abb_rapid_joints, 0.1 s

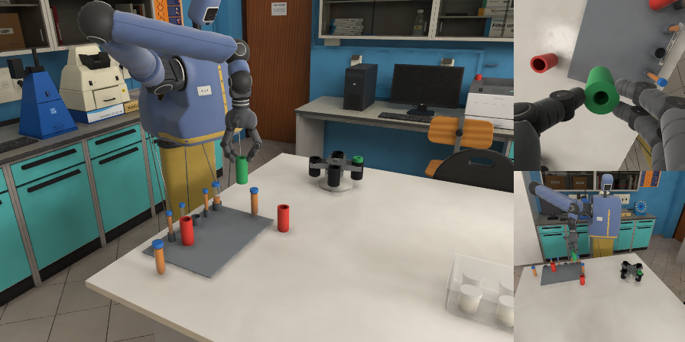R joints 126 42 -122 118 -74 20 -53, 673 -250 1179, 0 -2 -100, -83 -56 1, 32, tips 0 -27 176, 15 27 178, -15 27 177. Torso joints 791. Base. Camera 1724 -1062 1666, -71 59 -38, 65 76 -2
MoveAbsJ [126.4,42.2,-121.5,118.1,-73.8,20.0,-53.0], vmax, fine, tool0;
g_MoveTo 31.9;
Set_thumb [0.0,-27.3,175.5];
Set_index [15.2,27.3,177.6];
Set_middle [-15.2,26.9,177.4];
Set_torso [791.3];
Set_base [0.0,0.0,0.0];

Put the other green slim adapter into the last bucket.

MoveAbsJ [125.0,37.0,-118.1,119.1,-72.1,21.3,-45.8], vmax, fine, tool0;
g_MoveTo 17.3;
Set_thumb [0.0,-5.3,166.9];
Set_index [15.2,7.9,171.6];
Set_middle [-15.2,8.5,171.6];
Set_torso [789.8];
Set_base [0.1,0.0,0.0];
